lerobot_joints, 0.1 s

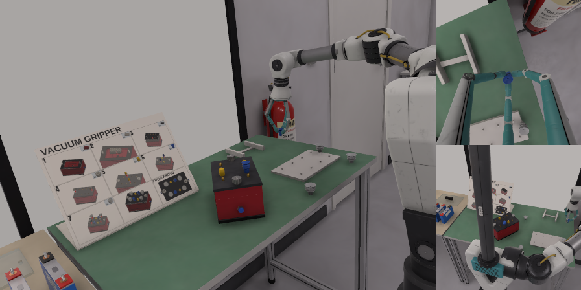R joints 108 43 -116 55 -76 76 -31, 722 -371 66, 13 -4 -99, -75 -66 -7, 15, tips 0 -13 198, 11 7 199, -14 8 199. Torso joints 306. Base. Camera -188 721 517, 74 -59 -33, -66 -74 -13
{"j1.pos": 108.3, "j2.pos": 43.2, "j3.pos": -115.5, "j4.pos": 55.4, "j5.pos": -76.3, "j6.pos": 76.2, "j7.pos": -31.4, "grip.pos": 9, "thumb_x.pos": 0.0, "thumb_y.pos": -13.0, "thumb_z.pos": 198.5, "index_x.pos": 11.4, "index_y.pos": 7.3, "index_z.pos": 198.7, "middle_x.pos": -13.6, "middle_y.pos": 7.7, "middle_z.pos": 198.6, "t1.pos": 305.7, "forward.pos": 0.0, "left.pos": 0.0, "turn_left.pos": 0.0}

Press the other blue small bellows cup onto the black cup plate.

{"j1.pos": 115.1, "j2.pos": 49.4, "j3.pos": -117.6, "j4.pos": 75.6, "j5.pos": -85.5, "j6.pos": 67.1, "j7.pos": -17.3, "grip.pos": 0, "thumb_x.pos": 0.0, "thumb_y.pos": -4.1, "thumb_z.pos": 195.1, "index_x.pos": -1.2, "index_y.pos": -0.3, "index_z.pos": 193.4, "middle_x.pos": -1.3, "middle_y.pos": 0.8, "middle_z.pos": 194.0, "t1.pos": 306.2, "forward.pos": -0.1, "left.pos": 0.1, "turn_left.pos": 0.0}
